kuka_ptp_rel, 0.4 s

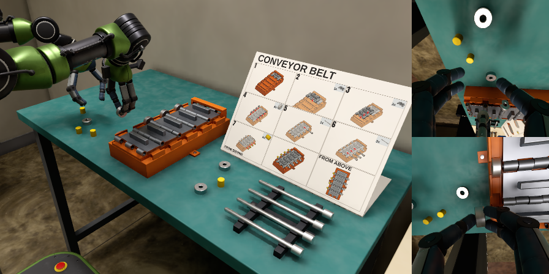R joints -2 -16 113 43 -93 95, 355 -131 963, 0 4 -100, 1 -100 -4, 9, tips 0 -13 144, 12 13 146, -12 13 146. L joints -25 -21 112 8 -47 -156, 351 24 949, -8 -40 -91, 99 -11 -4, 46, tips 0 32 146, 12 -31 147, -12 -31 147. Torso joints 812. Base. Camera -155 -908 1379, 65 58 -50, 66 -75 0

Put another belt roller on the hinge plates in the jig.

R: PTP_REL {A1 -5.76, A2 0.70, A3 -2.61, A4 -10.77, A5 2.99, A6 4.12}
R: GRIP(0.0)
L: PTP_REL {A1 -4.69, A2 0.68, A3 -3.32, A4 -12.23, A5 -1.65, A6 -1.78}
L: GRIP(47.0)
L: SET_index({index_x 0.0, index_y -1.3, index_z 0.1})
